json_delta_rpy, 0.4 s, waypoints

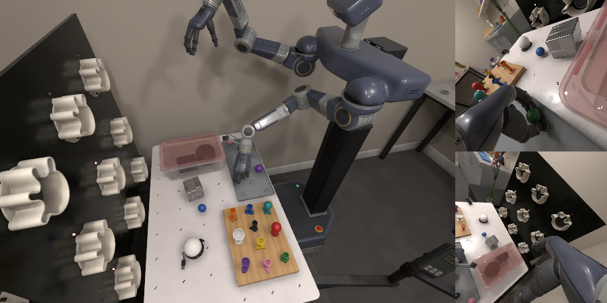R 552 -152 571, 0 0 -100, 85 52 0, 96, tips 15 -12 123, 21 106 124, 4 106 125, -13 107 122, -28 104 102. L 461 85 25, 0 0 -100, -42 -91 0, 28, tips 15 -24 124, 24 -67 125, 6 -67 125, -10 -40 66, -22 -39 60. Base. Camera 605 750 881, -10 -70 -70, -99 17 -3

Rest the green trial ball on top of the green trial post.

{"right": {"position": {"x": -0.1, "y": 0.1, "z": 0.1}, "thumb": {"thumb_x": -0.1, "thumb_y": 0.0, "thumb_z": 0.0}}, "left": {"position": {"x": -1.2, "y": 1.4, "z": 18.4}, "grip": 0.12, "thumb": {"thumb_x": 0.0, "thumb_y": -8.2, "thumb_z": -2.0}, "index": {"index_x": -0.9, "index_y": 5.4, "index_z": -1.1}, "middle": {"middle_x": 0.0, "middle_y": 5.2, "middle_z": -1.1}, "ring": {"ring_x": 0.0, "ring_y": 0.0, "ring_z": -4.7}, "little": {"little_x": 1.2, "little_y": 0.0, "little_z": -3.4}}, "base": {"forward": 0.1, "left": 0.0, "turn_left": 0.0}}
